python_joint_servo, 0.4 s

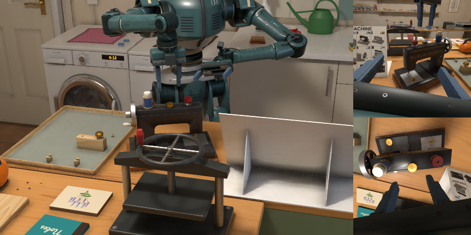R joints 100 38 -89 65 -86 100 32, 574 -286 292, 0 0 -100, 9 100 0, 56. L joints 65 27 -102 127 -30 -63 -99, 414 -74 229, 76 -64 -6, -64 -74 -21, 110. Torso joints 485. Base. Camera 2088 -742 888, -87 27 -42, 31 95 -3
right.servo_j([1.748, 0.665, -1.551, 1.133, -1.494, 1.745, 0.563])
right.gripper.move(0.056)
left.servo_j([1.132, 0.479, -1.778, 2.213, -0.530, -1.093, -1.729])
left.gripper.move(0.110)
torso.move(0.485)
base.move(0.000, 0.000, 0.000)

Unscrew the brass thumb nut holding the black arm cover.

right.servo_j([1.740, 0.673, -1.554, 1.149, -1.496, 1.734, 0.812])
right.gripper.move(0.053)
